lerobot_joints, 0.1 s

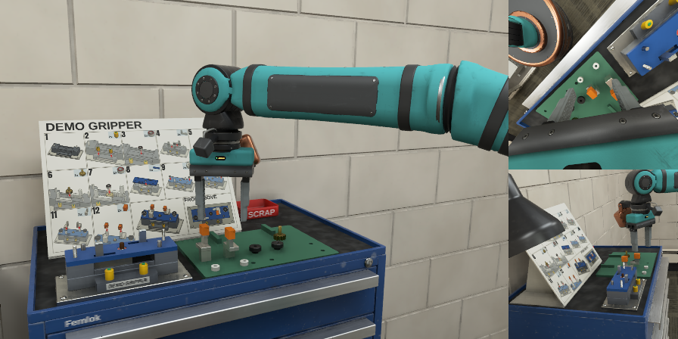R joints -22 -10 98 0 92 62, 520 186 103, 0 0 -100, 64 77 0, 67. Camera -133 594 323, 79 -58 -18, -59 -81 1
{"j1.pos": -22.2, "j2.pos": -9.5, "j3.pos": 97.7, "j4.pos": 0.0, "j5.pos": 91.5, "j6.pos": 62.2, "grip.pos": 61}

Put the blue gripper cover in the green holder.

{"j1.pos": -26.8, "j2.pos": -5.2, "j3.pos": 92.7, "j4.pos": -0.1, "j5.pos": 92.3, "j6.pos": 86.9, "grip.pos": 61}
